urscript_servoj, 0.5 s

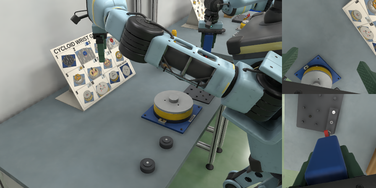R joints 137 73 -109 121 -81 92 113, 396 -358 192, 0 -1 -100, 91 41 0, 42. L joints 132 19 -101 54 -72 99 71, 618 188 302, 0 0 -100, 60 -80 0, 110. Torso joints 454. Base. Camera 12 855 688, 46 -70 -54, -84 -54 0
servoj([2.3887, 1.2710, -1.9014, 2.1140, -1.4103, 1.5974, 1.9665]) # right
rq_move(158) # right
servoj([2.2998, 0.3366, -1.7559, 0.9367, -1.2526, 1.7248, 1.2349]) # left
rq_move(1) # left
set_torso([0.454])
set_base([0.000, 0.000, 0.0000])

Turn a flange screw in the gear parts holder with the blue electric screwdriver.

servoj([2.3830, 1.2734, -1.9024, 2.1177, -1.4144, 1.5935, 1.9679]) # right
rq_move(181) # right
servoj([2.2994, 0.3361, -1.7560, 0.9359, -1.2526, 1.7247, 1.2346]) # left
set_base([0.000, 0.000, 0.0002])
